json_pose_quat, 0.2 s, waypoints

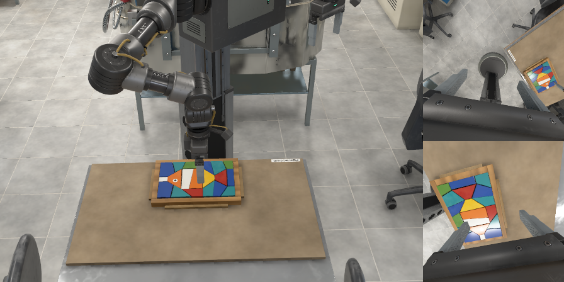R 338 -410 156, 0 0 -100, 76 -65 0, 110. L 379 79 437, 0 0 -100, 0 -100 0, 110. Base. Camera 1272 -1156 1172, -60 51 -61, 66 75 -2
{"right": {"position": [0.338, -0.410, 0.156], "rotation": [0.002, -0.908, -0.418, -0.001], "gripper": 0.110}, "left": {"position": [0.379, 0.079, 0.437], "rotation": [0.000, 1.000, 0.000, 0.000], "gripper": 0.110}, "base": [0.000, 0.000, 0.000]}

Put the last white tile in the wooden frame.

{"right": {"position": [0.341, -0.411, 0.160], "rotation": [0.000, -0.908, -0.419, 0.000]}}
